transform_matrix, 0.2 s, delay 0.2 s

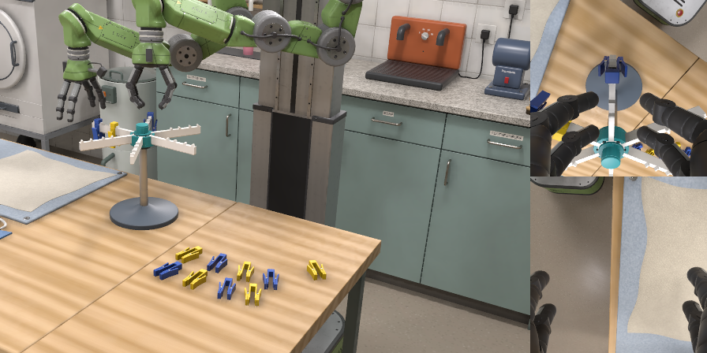R 346 -474 164, 0 0 -100, 100 7 0, 126, tips 18 -74 147, 18 74 147, -18 74 147, -18 -74 147. L 431 -162 260, 16 10 -98, -49 87 1, 38, tips 19 27 147, 18 -27 147, -18 -27 146, -18 27 146. Base. Camera 1740 827 741, -83 -42 -38, -47 88 5
right matrix: -0.071 0.997 -0.001 0.346 0.997 0.071 0.003 -0.474 0.004 -0.001 -1.000 0.164; gripper: 0.126; thumb: 0.018 -0.074 0.147; index: 0.018 0.074 0.147; middle: -0.018 0.074 0.147; ring: -0.018 -0.074 0.147
left matrix: -0.855 -0.494 0.160 0.431 -0.483 0.869 0.105 -0.162 -0.191 0.013 -0.982 0.260; gripper: 0.038; thumb: 0.019 0.027 0.147; index: 0.018 -0.027 0.147; middle: -0.018 -0.027 0.146; ring: -0.018 0.027 0.146
base: 0.000 0.000 0.000

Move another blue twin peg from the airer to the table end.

right matrix: -0.071 0.997 -0.001 0.346 0.997 0.071 0.003 -0.473 0.004 -0.001 -1.000 0.164
left matrix: -0.858 -0.492 0.150 0.426 -0.484 0.871 0.084 -0.175 -0.172 -0.001 -0.985 0.257; thumb: 0.019 0.028 0.146; index: 0.018 -0.027 0.146
